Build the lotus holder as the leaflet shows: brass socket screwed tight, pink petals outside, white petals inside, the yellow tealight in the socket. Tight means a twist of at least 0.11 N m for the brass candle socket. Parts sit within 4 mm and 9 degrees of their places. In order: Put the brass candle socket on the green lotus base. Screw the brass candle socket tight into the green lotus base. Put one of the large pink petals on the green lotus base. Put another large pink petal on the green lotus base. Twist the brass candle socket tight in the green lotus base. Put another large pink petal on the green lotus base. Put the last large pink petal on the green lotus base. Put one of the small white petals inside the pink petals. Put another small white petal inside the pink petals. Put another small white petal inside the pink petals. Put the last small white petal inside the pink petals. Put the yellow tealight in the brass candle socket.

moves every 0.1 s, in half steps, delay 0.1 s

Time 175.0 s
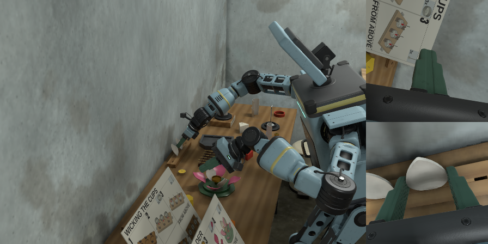C524 R487764769444581517529500596051e583679776 L509692579419557513443418508000e603676514

R500478500
R500476500
R500480500e502482504
R500484500
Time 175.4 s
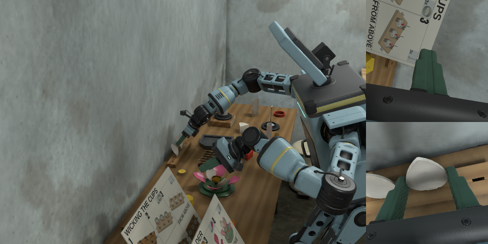C524 R487759769444581517529500596051e584676777 L509692579419557513443418508000e602676514

R500490500
hold
hold
hold
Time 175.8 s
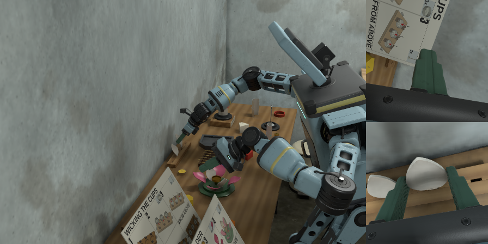C524 R487757769444581517529500596051e584675777 L509692579419557513443418508000e602676514

R500486500
R504468496500498500500
R515444483500494500500
R530432466500490500500
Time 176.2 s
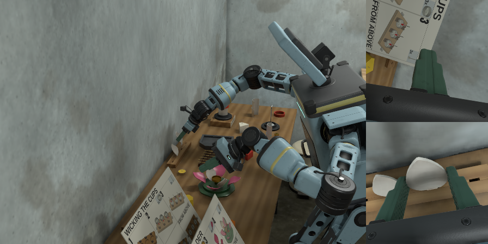C524 R488751768443581516528500596051e586672780 L509692579419557513443418508000e602676514

R555440441498480500500
R576458418498472498500e550470536
R586466408500470498500e550476532
R587466404500468500500e543484526
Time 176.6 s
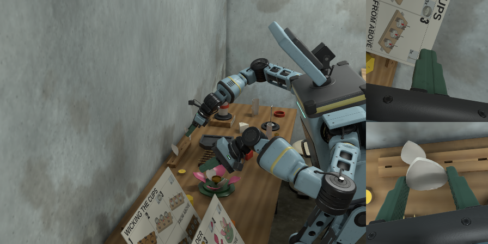C524 R503740752442581506510501599051e597666787 L509692579419557513443418508000e603676514

R587468402500468500500e539488522
R587472400500468498500e527492515
R573474390498466500500e506490502
R554488379498464500500e477492487
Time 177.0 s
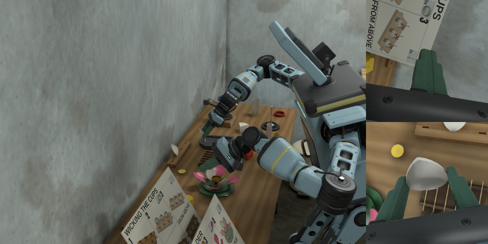C524 R521733731442581491486501599051e602663790 L509692579419557513443418508000e603676514

R526498371498464502500e446494467
R502510368500464504500e423500448
R480518369498466506500e415504436
R468526375498470506500e416514428
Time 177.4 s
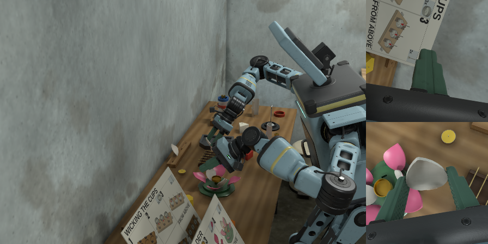C524 R523734702444579476461500592051e587663780 L509692579419557512443418508000e602676514

R469536395498474506500e431524433
R476542421498480504500e449528446
R488546461498490502500e470532467
R493534488
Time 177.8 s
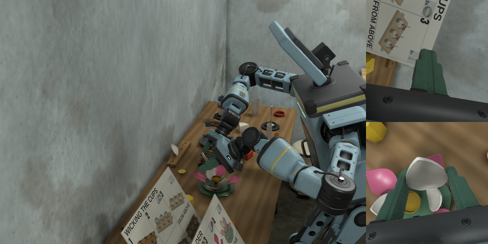C524 R518743685446577467448500585051e576668768 L509692579419557513443418508000e602676514

R498520502
R500506502
hold
hold
R503502486
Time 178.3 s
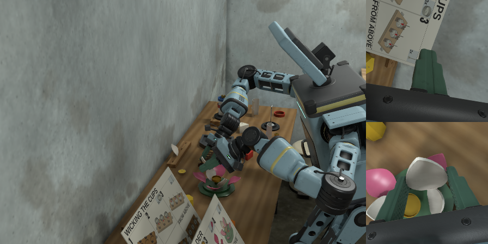C524 R518745685446577467448500585051e575670768 L509692579419557513443418508000e602676514

R509504470500500498500
R514508449500500496500
R515516439500500494500e472514455
R512536455e478524463
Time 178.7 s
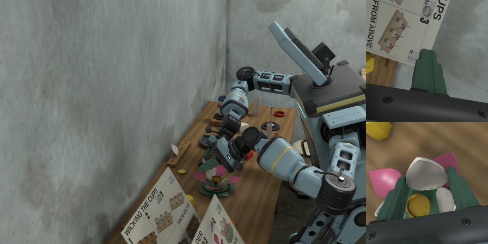C524 R520747677447578466448502585051e571673762 L509692579419557512443418508000e603676514

R505548480e489534481
R504552498e498536492
R500536502e500526496
R498518500e500512498
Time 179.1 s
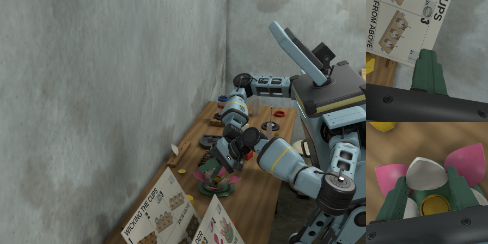C524 R521756673448579466448502585051e569679758 L509692579419557513443418508000e603676514

hold
hold
hold
hold
